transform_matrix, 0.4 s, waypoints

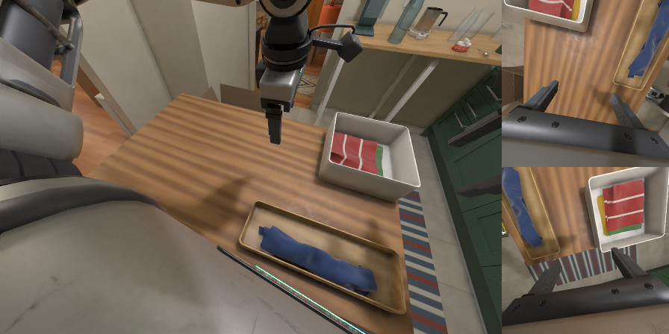R 428 -204 1112, 13 9 -99, 98 11 14, 93. L 390 114 1111, 16 -6 -98, -98 -13 -15, 96. Base. Head 29 54. Camera 104 35 1340, 51 28 -81, 48 -88 0
right matrix: -0.126 0.983 0.132 0.428 0.989 0.115 0.088 -0.204 0.072 0.142 -0.987 1.112; gripper: 0.093
left matrix: 0.123 -0.979 0.164 0.390 -0.989 -0.135 -0.061 0.114 0.082 -0.154 -0.985 1.111; gripper: 0.096
base: 0.000 0.000 0.000
head: 0.500 0.948

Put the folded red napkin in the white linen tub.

right matrix: -0.125 0.983 0.134 0.383 0.990 0.115 0.080 -0.205 0.063 0.143 -0.988 1.126; gripper: 0.110
left matrix: 0.121 -0.975 0.184 0.336 -0.987 -0.138 -0.077 0.164 0.100 -0.172 -0.980 1.125; gripper: 0.110
